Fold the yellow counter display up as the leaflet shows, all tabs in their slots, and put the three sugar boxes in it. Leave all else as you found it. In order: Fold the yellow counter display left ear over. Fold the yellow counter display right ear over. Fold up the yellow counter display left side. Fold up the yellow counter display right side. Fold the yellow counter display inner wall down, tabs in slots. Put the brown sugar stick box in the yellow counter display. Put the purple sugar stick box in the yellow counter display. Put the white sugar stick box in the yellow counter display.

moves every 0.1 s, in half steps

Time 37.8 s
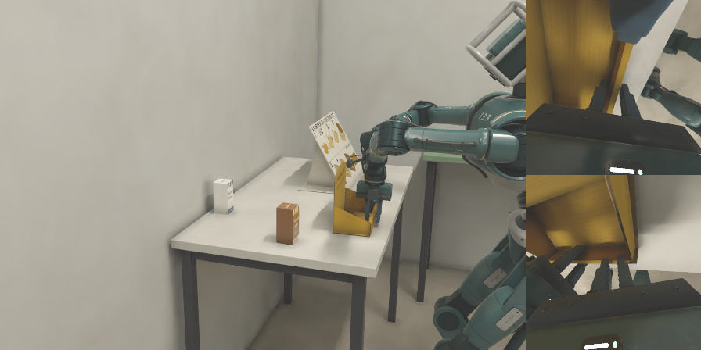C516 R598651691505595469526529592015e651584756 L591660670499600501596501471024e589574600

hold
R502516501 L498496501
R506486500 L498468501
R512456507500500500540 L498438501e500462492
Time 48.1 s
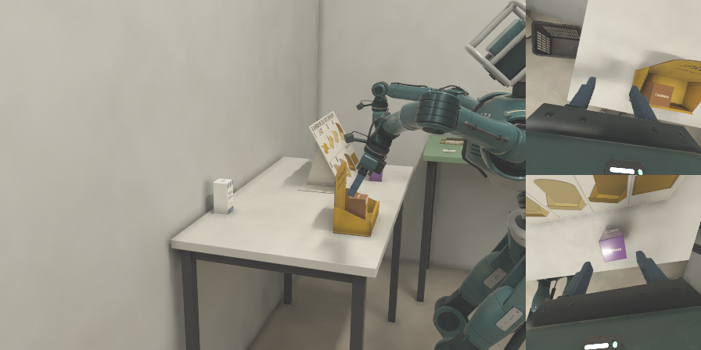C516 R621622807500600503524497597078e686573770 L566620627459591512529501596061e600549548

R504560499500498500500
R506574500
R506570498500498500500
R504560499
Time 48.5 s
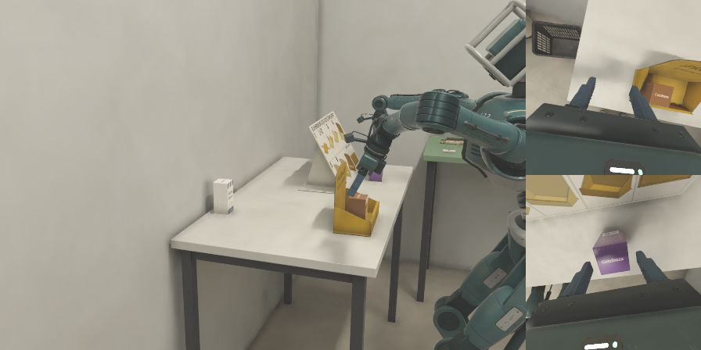C516 R623637807501600502523497597078e687576770 L566620627459591512529501596061e600549549

R502546501
R501526502
R500508500
hold
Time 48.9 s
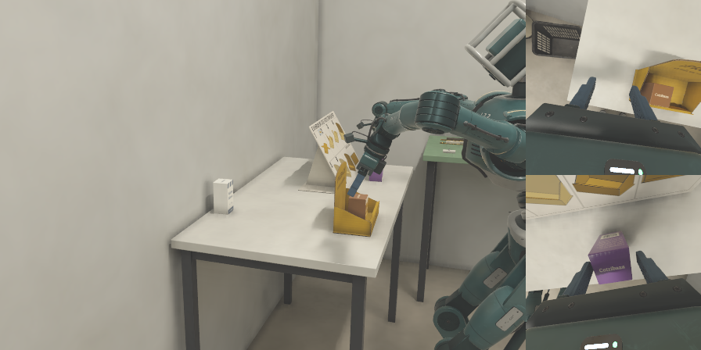C516 R623642807500600502523498597078e687578770 L566620627459591512529501596061e600549549

R500498500500500500468
hold
R500500500
hold
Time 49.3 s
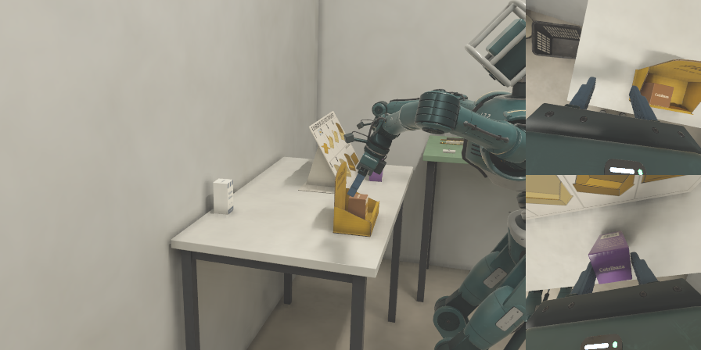C516 R623642807500600502523498597056e687578770 L566620627459591512529501596061e600549549

hold
hold
R500494500
R500466500
R499434498
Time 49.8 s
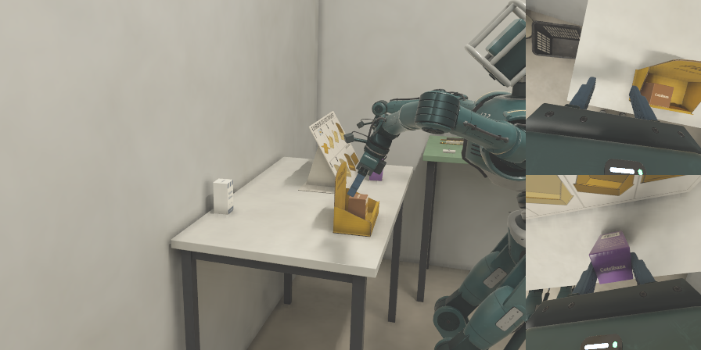C516 R623639807501600502523498597055e687578770 L566620627459591512529501596061e600549549

R499416498e502474499
R499422498
R500452500 L500500500
hold
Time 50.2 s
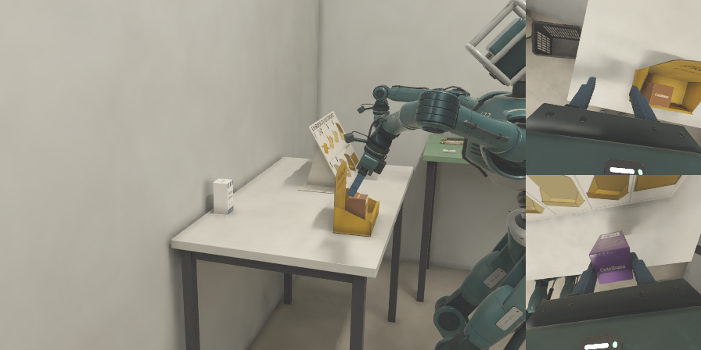C516 R623624807500600502523498597055e687573770 L566620627459591512529501596061e600549549

R500498500
hold
R498498492
R489494464
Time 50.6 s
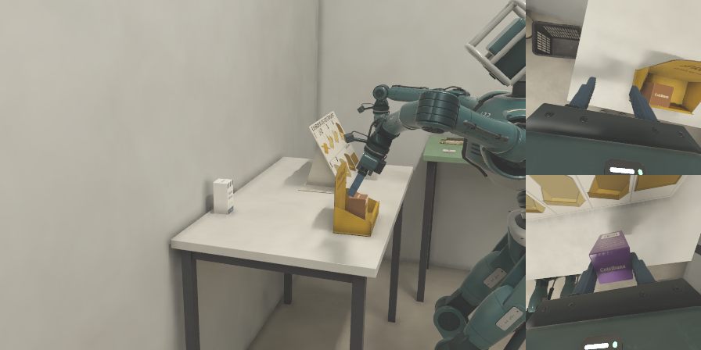C516 R622624805501600502523498597055e688573770 L566620627459591512529501596061e600549549

R481492431
R472488406500502500500
R466488395
R463488390
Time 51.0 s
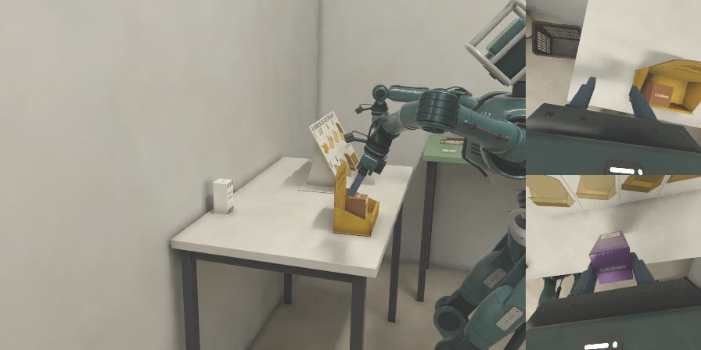C516 R617622785501600503524497597055e689574770 L566620627459591512529501596061e600549549

R462490388e480490498
R463490390500502500500e470486497
R463488392
R464490394498502501500
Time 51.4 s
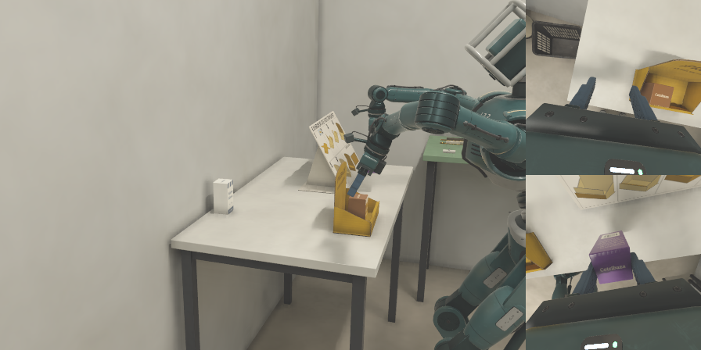C516 R609620761500600503525497597055e684572769 L566620627459591512529501596061e600549549

R464492394
R465492391
R465488391500502500500e441486484
R466488393e435484480
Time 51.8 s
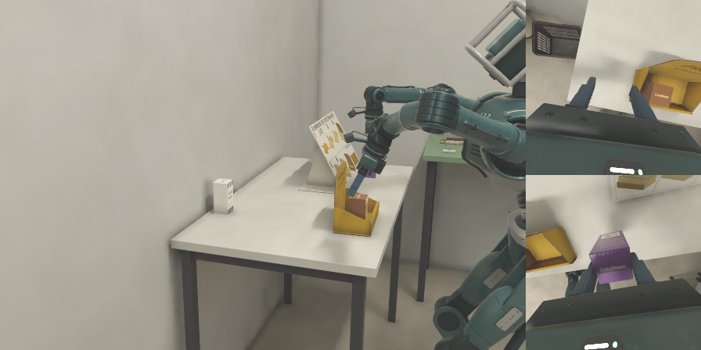C516 R602618738501600503526497596055e672570766 L566620627459591512529501596061e600549549

R466488393e432484475
R466492393e430484469
R466494395500502500500
R466492393
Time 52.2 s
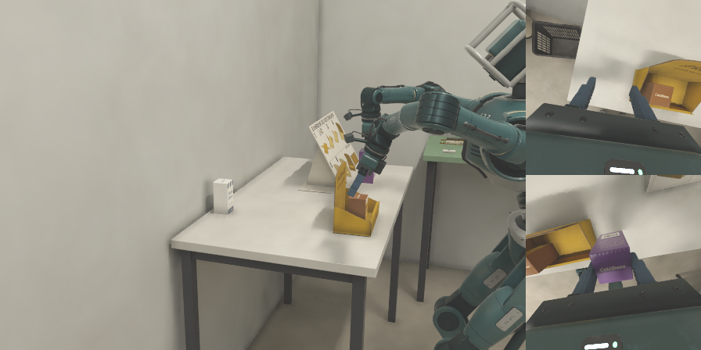C516 R595617715501600503527497596055e657567759 L566620627459591512529501596061e600549549

R463490392
R466494393498500501500
R470502402498502501500
R480532435e457504463
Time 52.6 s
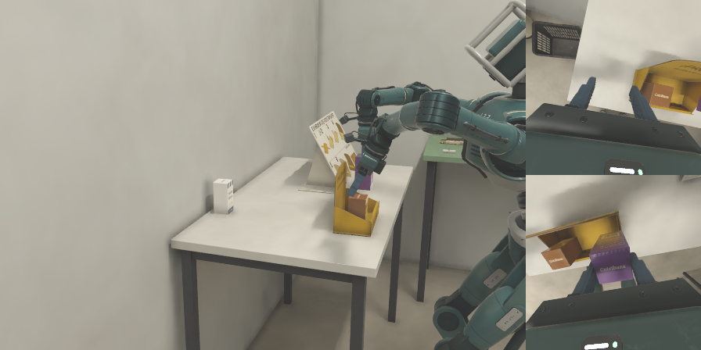C516 R589617693501600503528497596055e641566748 L566620627459591512529501596061e600549549

R491564471
R499580498
R502576508
R502560508
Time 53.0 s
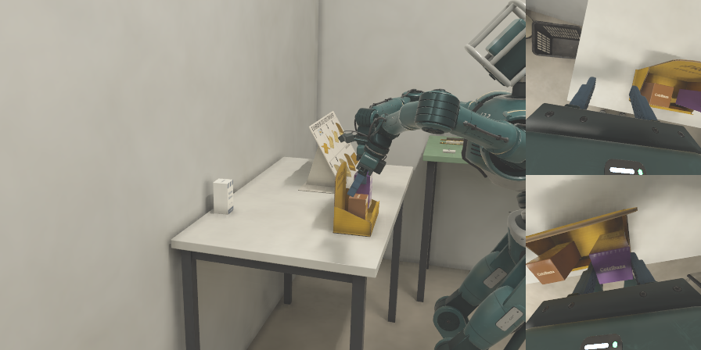C516 R588633692501600502528498596055e639572746 L566620627459591512529501596061e600549549

R502546506
R501538504
R500534500500500500515
R502520499500500500505
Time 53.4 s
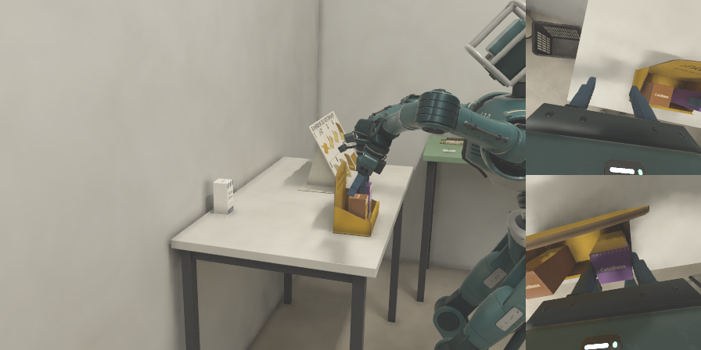C516 R589641693501600502528498596062e639577746 L566620627459591512529501596061e600549549

hold
hold
hold
hold
R498474501
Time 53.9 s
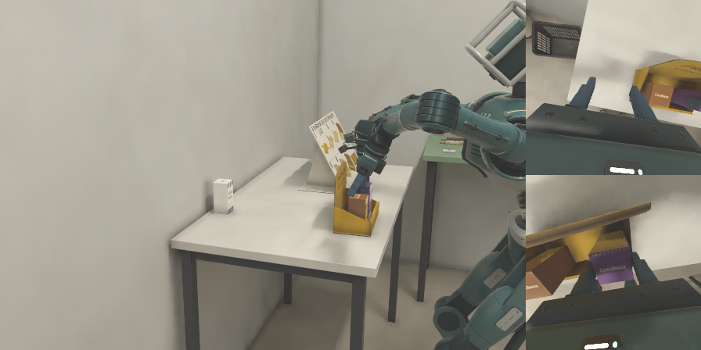C516 R589641693501600502528498596060e639577747 L566620627459591512529501596061e600549549

R498448499e502468501
R498430499
R498424499500500500518
R500414500
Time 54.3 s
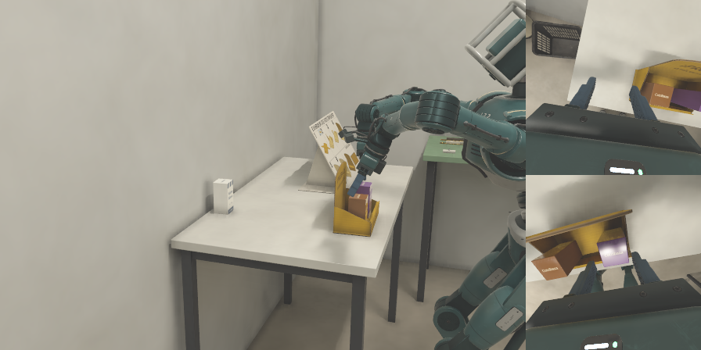C516 R588626693500600502528498596068e639570747 L566620627459591512529501596061e600549549

R500406500
R500404500
R500406500e501452489
R499414502
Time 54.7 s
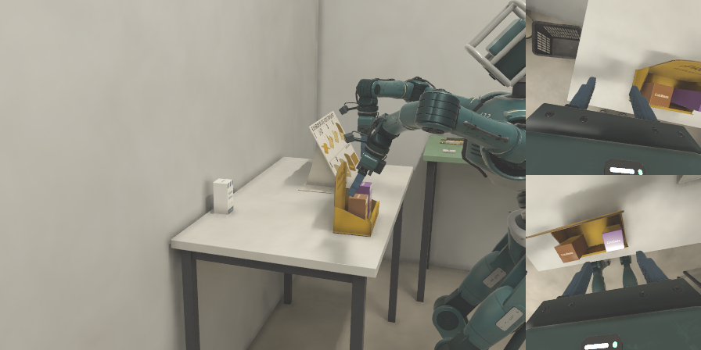C516 R588605693500600502528498596078e640561745 L566620627459591512529501596061e600549549

R499428502
R499458502
R500486500
hold
hold
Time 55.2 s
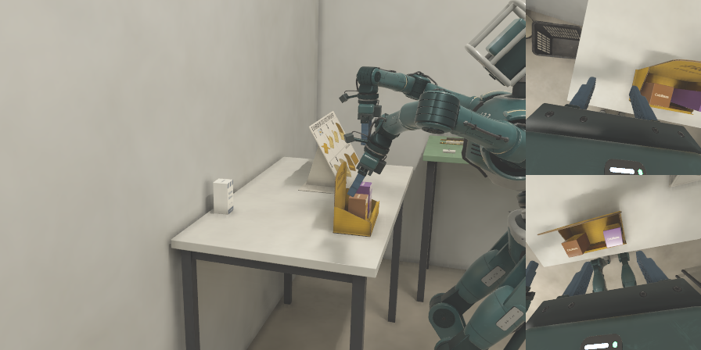C516 R588598693501600502528498596078e640557744 L566620627459591512529501596061e600549549

B501500501
B508503508
B521508522
B535514537
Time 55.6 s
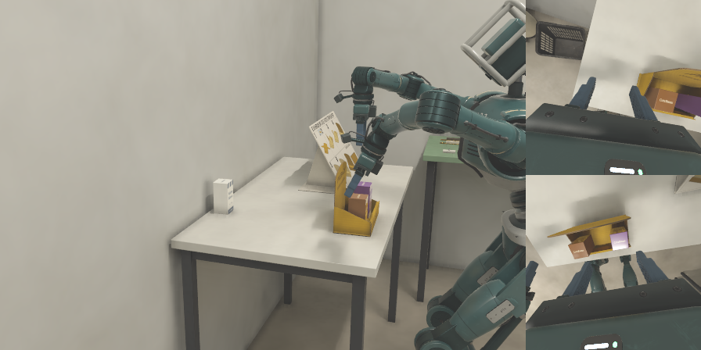C516 R580597688500600502524498597078e633557742 L561620621458590510525501597061e598549546

B546519548
B551522554
B551522554
B546519549
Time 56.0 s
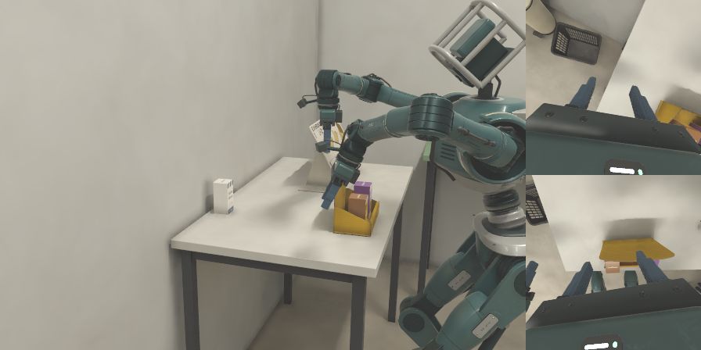C516 R550598666500600502508498600078e595557728 L541620597458591504510501600061e590549529

B537515539
R502498502 B523509526
B509504510
hold
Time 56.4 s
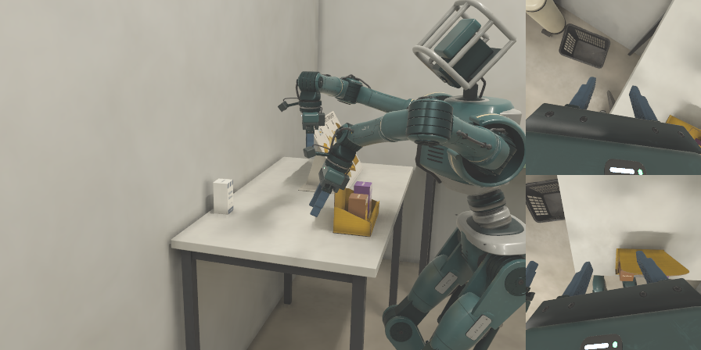C516 R538598656500600502502498600078e575557718 L535620586458591501503500600061e587549519

hold
hold
hold
hold
hold
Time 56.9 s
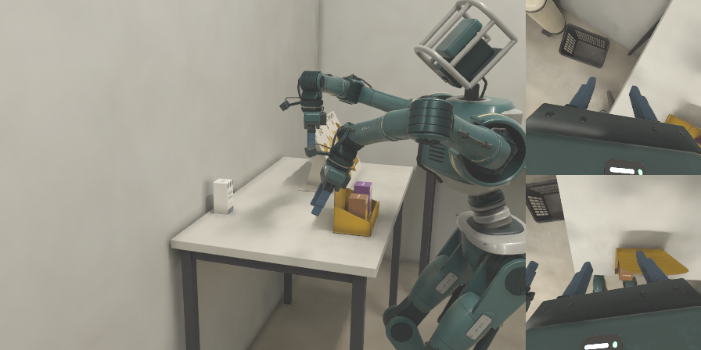C516 R539598656500600502502498600078e576557719 L535620587458591501504501600061e588549520

R483508517508476498500
R465516533516454497500
R457522543522442495500
R455524545524438495500
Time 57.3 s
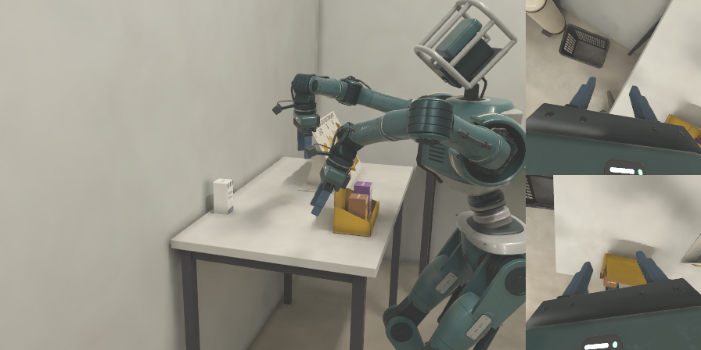C516 R533600662500599512475488596078e574558717 L535620587458591501504501600061e588549520

R455522543522438497500
R453522542522438497500e494498486
R451524542524438497500
R449522540524436497500
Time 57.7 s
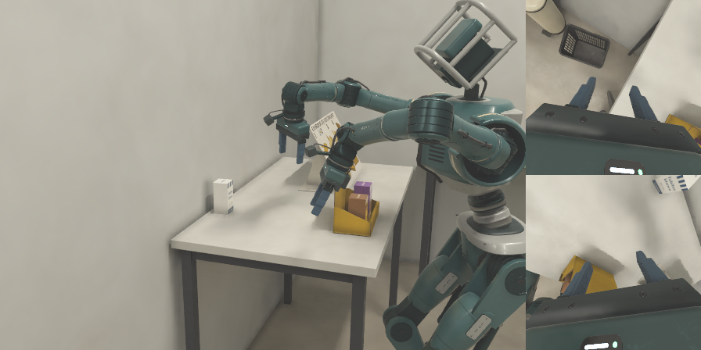C516 R522605671493596527435475571078e573559713 L535620587458591501504501600061e588549520

R449522540522436495500
R449522540522438495500
R451522540522438497500
R453520538522436497500e502502508
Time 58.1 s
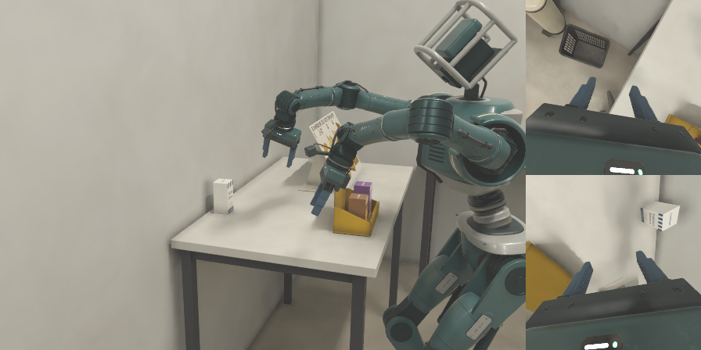C516 R510610680481591537410469529078e572561713 L535620586458591501504501600061e588549520

R451520540522436497500e504500512
R451518540522438497500
R451520540522438497500
R451520538522438497500
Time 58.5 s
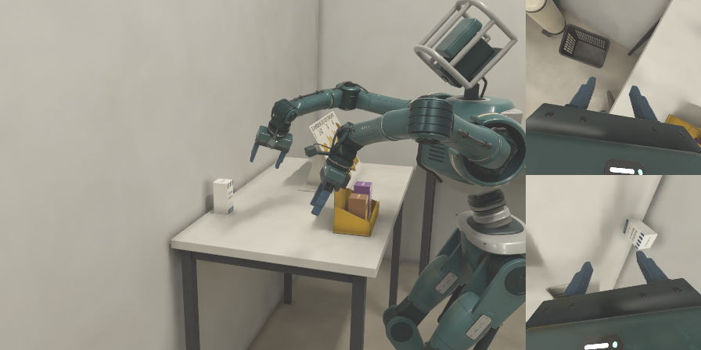C516 R499614687465585539407470480078e573562716 L535620586458591501504501600061e587549520

R451520536524438497500
R451522534524438495500
R451522534522438495500e511508520
R451522534522436497500e511508522
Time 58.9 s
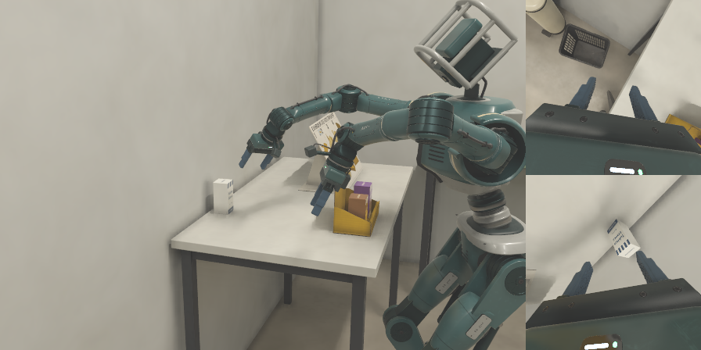C516 R488619694451580533425480436078e575564720 L535620586458591501504501600061e587549520

R453522532522436497500
R453522532522438497500
R455522529520442495500
R461518527518448497500
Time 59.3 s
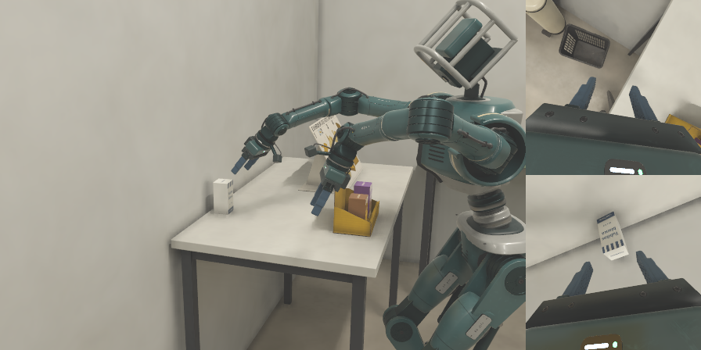C516 R478623700440578520461494408078e576568724 L535620587458591501504501600061e587549520

R477510517512468500500
R492502506504488500500
hold
R500500500
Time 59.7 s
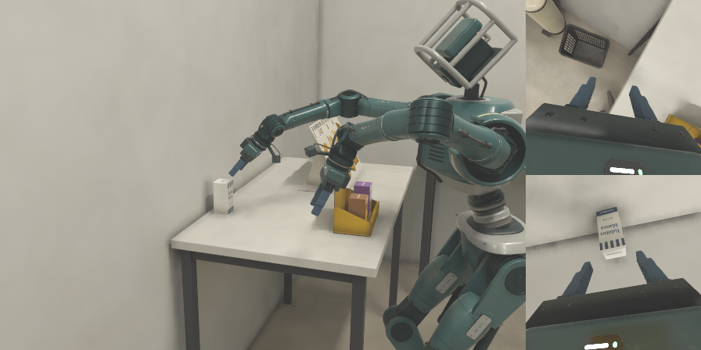C516 R475625702438577515475499403078e577569725 L535620586458591501504501600061e587549520

R496504500
R482524505
R466544511
R454554513
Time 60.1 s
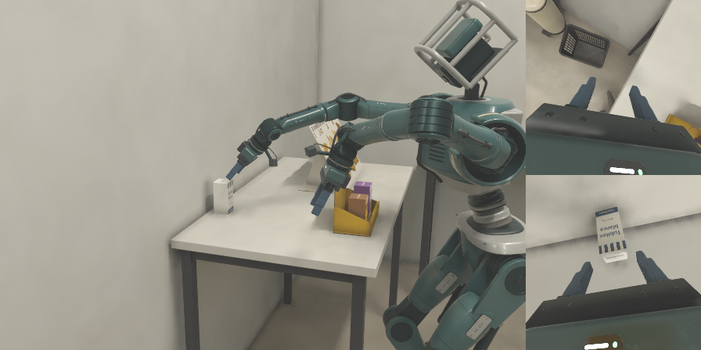C516 R471630703438577515475499403078e574573721 L535620586458591501504501600061e587549520

R454554515500502500500
R462546513
R470534509
R484518505
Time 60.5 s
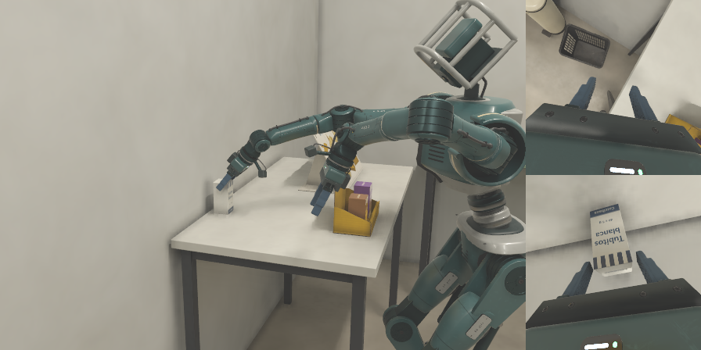C516 R463639706439577516475499403078e569582711 L535620587458591501504501600061e587549520

hold
hold
R500500500500500502467
hold
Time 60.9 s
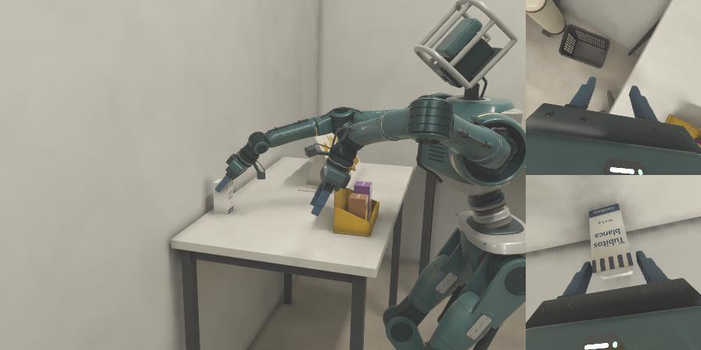C516 R462640706438577516475499403074e569582710 L535620587458591501504501600061e587549520

hold
hold
hold
hold
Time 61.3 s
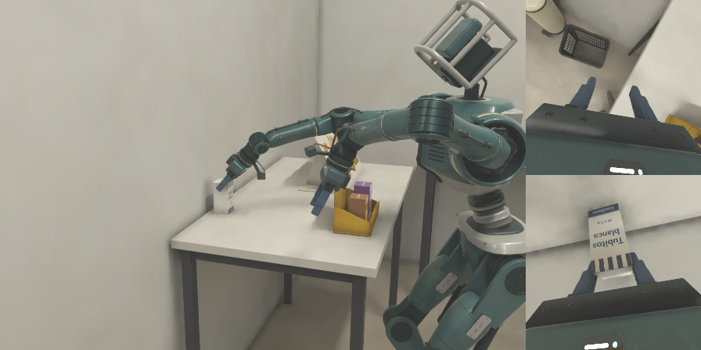C516 R462640706438577516475499403055e569582710 L535620586458591501504501600061e587549520

R500494500
R500466502
R500434500
R500416498500500500500e502452510 Le500502500
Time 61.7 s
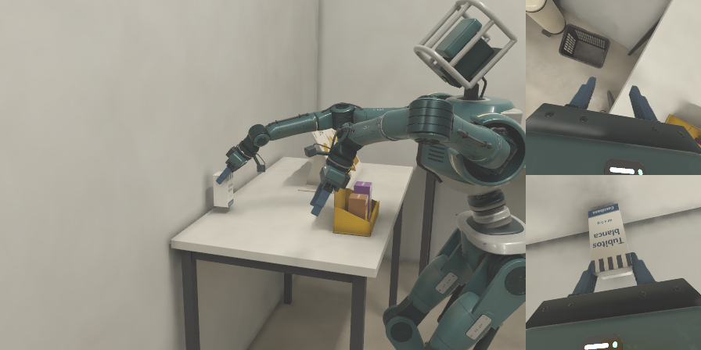C516 R462631706438577516475499403055e570579712 L535620587458591501504501600061e587549520

R502424498
R500452498
R500482500
hold
hold
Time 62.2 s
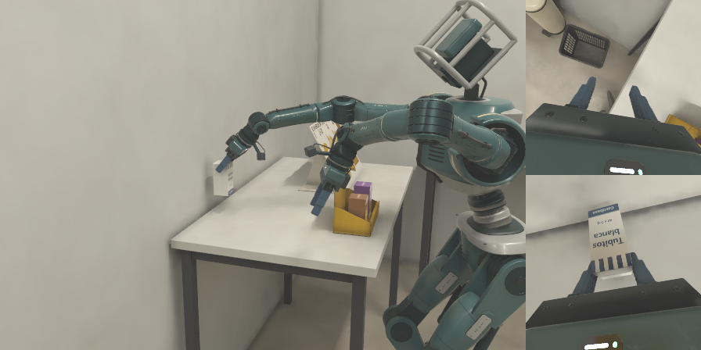C516 R462623706438577516474499403055e570573713 L535620587458591501504501600061e587549520

R530478491500512500500
R562454484500524500500
R579438481500530500500
R585436481500534500500e529440531
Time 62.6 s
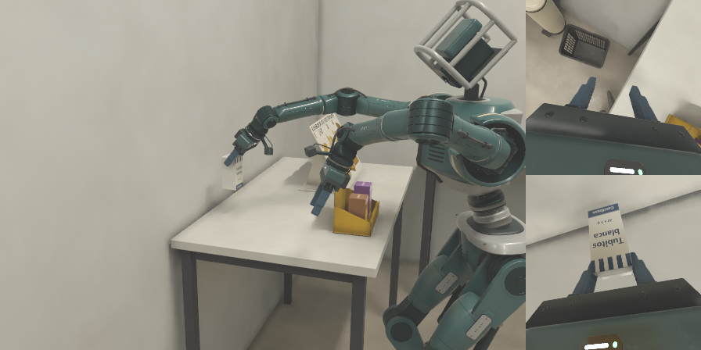C516 R473615704441577524461499408055e574565720 L535620587458591501504501600061e587549520

R587436479500536500500
R591436479500536500500
R595438479500536498500
R595440481500536498500
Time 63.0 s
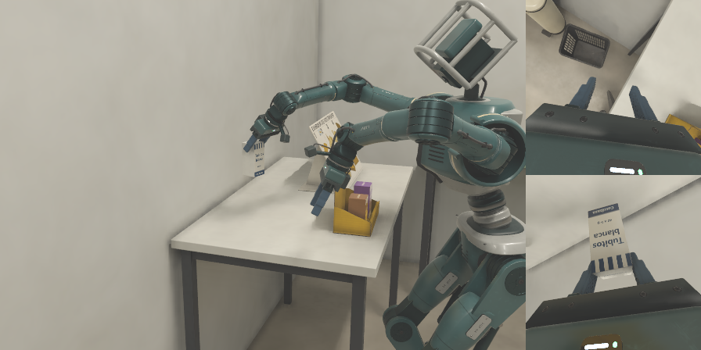C516 R492602700449577539439499421055e580555724 L535620587458591501504501600061e587549520

R597444477500538500500e516458499
R601448475500540500500e514458494
R605454473500540498500e512464492
R605458471500540498500e514458486
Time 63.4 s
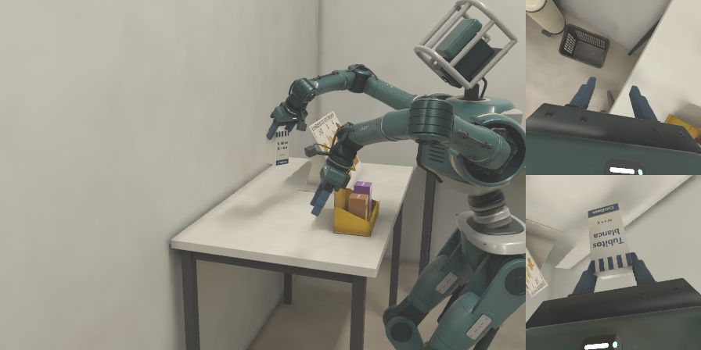C516 R514591695461577551420499441055e583546724 L535620586458591501504501600061e587549520

R607464469500542500500e519438475
R609468469502544500500e527424465
R611468468500544498500e535420461
R613470468500544498500e543420457
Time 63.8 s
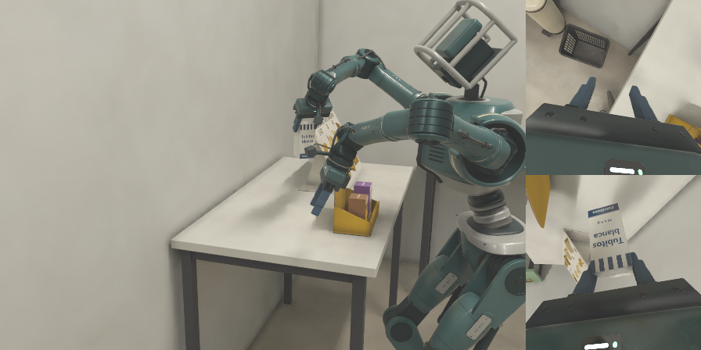C516 R537584690479577560405499468055e589532718 L535620586458591501504501600061e587549520

R613472468500544498500e545426459
R613476468500544498500e547434458
R613478466500544500500e543448467
R611486468500542500500e535464477
